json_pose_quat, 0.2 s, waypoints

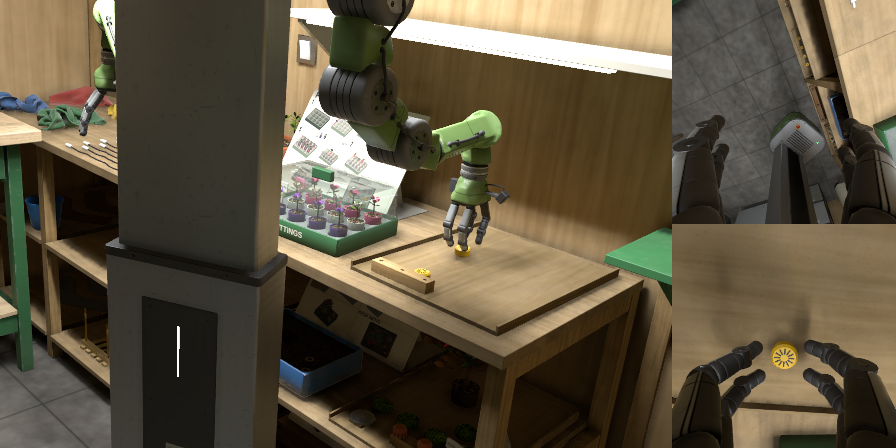R 489 -351 889, 0 0 -100, -94 35 0, 45, tips 19 -31 147, 18 30 147, -18 30 146, -18 -30 146. L 333 461 1059, 0 0 -100, 64 -77 0, 126, tips 18 74 147, 18 -74 147, -18 -74 147, -18 74 147. Base. Camera -1144 -560 1473, 90 29 -33, 33 -94 8
{"right": {"position": [0.489, -0.351, 0.889], "rotation": [0.001, 0.571, -0.821, 0.002], "gripper": 0.045, "thumb": [0.019, -0.031, 0.147], "index": [0.018, 0.030, 0.147], "middle": [-0.018, 0.030, 0.146], "ring": [-0.018, -0.030, 0.146]}, "left": {"position": [0.333, 0.461, 1.059], "rotation": [0.000, 0.940, 0.341, -0.001], "gripper": 0.126, "thumb": [0.018, 0.074, 0.147], "index": [0.018, -0.074, 0.147], "middle": [-0.018, -0.074, 0.147], "ring": [-0.018, 0.074, 0.147]}, "base": [0.000, 0.000, 0.000]}

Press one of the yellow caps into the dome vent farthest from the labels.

{"right": {"position": [0.490, -0.348, 0.886], "rotation": [0.004, 0.570, -0.822, 0.000], "thumb": [0.019, -0.030, 0.147], "index": [0.018, 0.029, 0.147]}, "left": {"rotation": [-0.001, 0.941, 0.338, -0.001]}, "base": [0.000, -0.001, -0.001]}
